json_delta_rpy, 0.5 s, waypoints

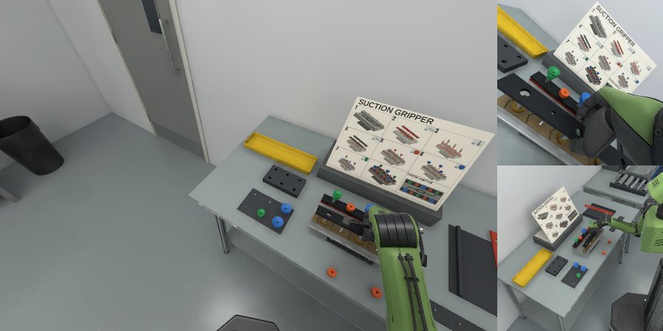R 446 -296 1005, -4 -10 -99, 91 -40 0, 28, tips 15 25 124, 24 68 125, 7 68 126, -10 42 57. Base. Camera 128 13 1597, 66 11 -74, 17 -99 0

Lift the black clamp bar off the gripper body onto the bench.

{"arm": {"position": {"x": -62.2, "y": 4.6, "z": -23.5}, "rotation": {"roll": -1.4, "pitch": 0.8, "yaw": 3.9}, "grip": 0.14, "thumb": {"thumb_x": 2.3, "thumb_y": 27.3, "thumb_z": -9.4}, "index": {"index_x": -2.0, "index_y": -14.6, "index_z": -4.2}, "middle": {"middle_x": -1.2, "middle_y": -14.9, "middle_z": -5.3}, "ring": {"ring_x": 0.0, "ring_y": 1.0, "ring_z": -1.0}}, "base": {"forward": 0.1, "left": 0.0, "turn_left": 0.0}}
